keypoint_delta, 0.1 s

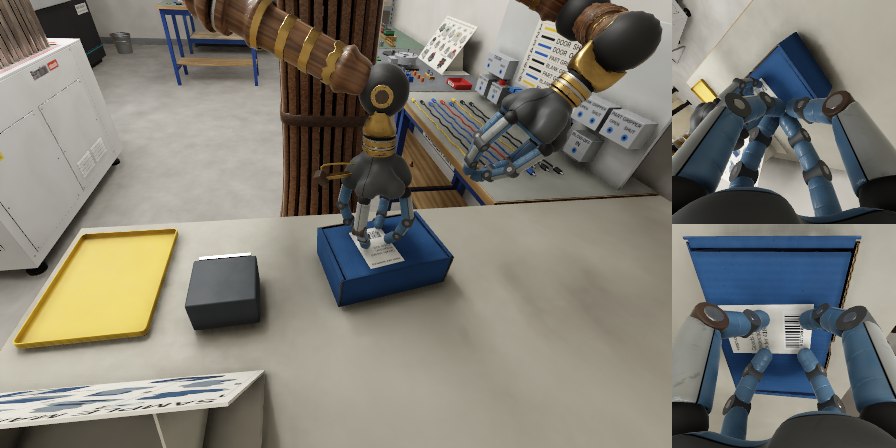R 102 447 512, 6 100 -8, 45 5 89, 55, tips 0 -37 179, 37 1 180, 1 38 180, -36 0 179. L 299 320 559, -53 85 0, 79 49 37, 10, tips 0 17 177, 14 3 176, 7 -13 177, -5 -1 176. Base. Camera 549, 4 64 76, 100 -6 0

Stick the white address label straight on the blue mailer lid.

R499473501504500502500500494t500500500i501500500m500499499r500500500 L500500500492494497508504504t500492495i487498492m500515491r512500492 B500500500
